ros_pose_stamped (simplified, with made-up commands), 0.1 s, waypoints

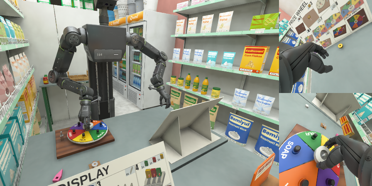R 317 -206 78, 0 0 -100, 94 -34 0, 52, tips 13 5 105, 20 70 105, 6 70 105, -9 36 47, -18 35 43. L 379 320 122, 0 0 -100, -97 -26 0, 31, tips 13 -17 105, 20 -61 106, 6 -61 106, -9 -34 56, -18 -33 50. Base. Camera 1103 -332 540, -81 49 -32, 51 86 3
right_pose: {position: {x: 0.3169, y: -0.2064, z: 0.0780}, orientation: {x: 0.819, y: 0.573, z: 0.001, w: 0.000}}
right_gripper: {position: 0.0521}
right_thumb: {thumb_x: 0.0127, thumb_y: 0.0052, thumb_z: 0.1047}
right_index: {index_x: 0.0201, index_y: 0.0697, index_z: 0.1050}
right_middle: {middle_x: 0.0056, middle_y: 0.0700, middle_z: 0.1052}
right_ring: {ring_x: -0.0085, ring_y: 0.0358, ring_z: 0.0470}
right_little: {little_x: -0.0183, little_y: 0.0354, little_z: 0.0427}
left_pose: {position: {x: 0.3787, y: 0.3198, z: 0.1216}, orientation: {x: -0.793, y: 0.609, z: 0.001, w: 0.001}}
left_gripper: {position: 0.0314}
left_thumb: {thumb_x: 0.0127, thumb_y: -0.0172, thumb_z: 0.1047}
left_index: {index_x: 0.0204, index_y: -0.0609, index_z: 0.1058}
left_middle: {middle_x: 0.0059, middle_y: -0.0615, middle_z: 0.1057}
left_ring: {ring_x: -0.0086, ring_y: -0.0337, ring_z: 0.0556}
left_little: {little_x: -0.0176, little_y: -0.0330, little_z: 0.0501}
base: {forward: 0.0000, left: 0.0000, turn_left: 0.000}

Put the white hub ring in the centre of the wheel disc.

right_pose: {position: {x: 0.3163, y: -0.2091, z: 0.0777}, orientation: {x: 0.821, y: 0.571, z: 0.001, w: 0.002}}
right_gripper: {position: 0.0377}
right_thumb: {thumb_x: 0.0139, thumb_y: 0.0178, thumb_z: 0.1044}
right_index: {index_x: 0.0198, index_y: 0.0642, index_z: 0.1054}
right_middle: {middle_x: 0.0048, middle_y: 0.0642, middle_z: 0.1044}
right_ring: {ring_x: -0.0087, ring_y: 0.0361, ring_z: 0.0470}
right_little: {little_x: -0.0179, little_y: 0.0349, little_z: 0.0431}
left_pose: {position: {x: 0.3786, y: 0.3196, z: 0.1223}, orientation: {x: -0.793, y: 0.609, z: 0.001, w: 0.001}}
left_gripper: {position: 0.0310}
left_thumb: {thumb_x: 0.0134, thumb_y: -0.0171, thumb_z: 0.1045}
left_ring: {ring_x: -0.0086, ring_y: -0.0337, ring_z: 0.0555}
left_little: {little_x: -0.0173, little_y: -0.0330, little_z: 0.0503}
base: {forward: 0.0003, left: -0.0007, turn_left: 0.000}
